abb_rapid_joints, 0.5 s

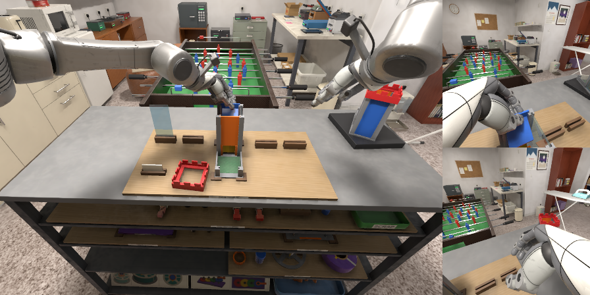R joints 107 84 -89 114 -108 65 -64, 632 -249 248, 38 43 -82, 73 -69 -3, 38, tips 14 24 134, 26 78 135, 7 78 135, -11 43 72. L joints 100 47 -96 76 -76 29 -124, 743 -28 169, -4 -57 -82, -100 9 -2, 0, tips 18 -46 133, 25 -62 134, 6 -61 132, -11 -43 71. Torso joints 655. Camera 142 -1 485, 78 0 -63, 0 -100 0
T_ROB_R: MoveAbsJ [107.3,83.6,-88.5,113.7,-108.0,64.8,-63.9], vmax, fine, tool0;
T_ROB_R: g_MoveTo 38.0;
T_ROB_R: Set_thumb [14.1,23.7,134.3];
T_ROB_R: Set_index [25.7,77.8,135.3];
T_ROB_R: Set_middle [6.7,78.1,134.9];
T_ROB_R: Set_ring [-10.9,43.4,71.8];
T_ROB_L: MoveAbsJ [99.8,46.6,-95.8,76.3,-75.8,28.9,-123.7], vmax, fine, tool0;
T_ROB_L: g_MoveTo 0.0;
T_ROB_L: Set_thumb [18.0,-46.5,133.2];
T_ROB_L: Set_index [25.0,-61.6,133.6];
T_ROB_L: Set_middle [6.4,-60.6,131.8];
T_ROB_L: Set_ring [-10.9,-43.5,71.2];
Set_torso [655.1];

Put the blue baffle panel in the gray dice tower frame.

T_ROB_R: g_MoveTo 38.1;
T_ROB_R: Set_thumb [14.5,24.5,134.3];
T_ROB_R: Set_index [25.2,78.3,135.4];
T_ROB_R: Set_middle [6.7,78.7,135.0];
T_ROB_R: Set_ring [-10.9,43.4,71.9];
T_ROB_L: MoveAbsJ [99.6,46.5,-95.9,76.4,-76.3,28.7,-123.4], vmax, fine, tool0;
T_ROB_L: Set_thumb [18.0,-47.5,132.1];
T_ROB_L: Set_index [25.0,-59.6,132.6];
T_ROB_L: Set_middle [6.4,-58.6,130.8];
T_ROB_L: Set_ring [-10.9,-43.5,71.3];
